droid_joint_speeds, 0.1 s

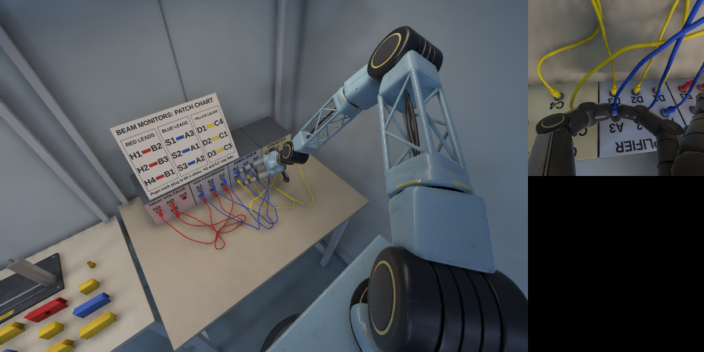R joints 54 73 29 100 -17 -16 -118, 767 -296 101, 63 7 -77, 5 99 13, 6, tips 0 -18 157, 30 126 156, 0 12 160, -30 126 156. Torso joints 817. Camera 142 217 952, 51 -42 -75, -64 -77 0

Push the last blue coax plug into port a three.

[-0.03, 0.01, -0.03, -0.03, -0.07, 0.00, 0.09, 1.00, 0.000, 0.000, 0.000, 0.000, 0.000, 0.000, 0.000, 0.000, 0.000, 0.000, 0.000, 0.000, 0.007]
